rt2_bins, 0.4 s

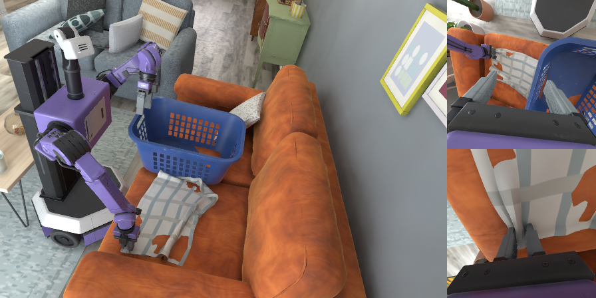R 440 -411 15, 6 -7 -100, 100 1 6, 21. L 378 -34 466, 0 -31 -95, 0 95 -31, 94. Camera 713 -1031 1202, 3 76 -65, 98 13 18

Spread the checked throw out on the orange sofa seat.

0 128 128 128 128 128 128 229 128 128 128 128 128 128 0
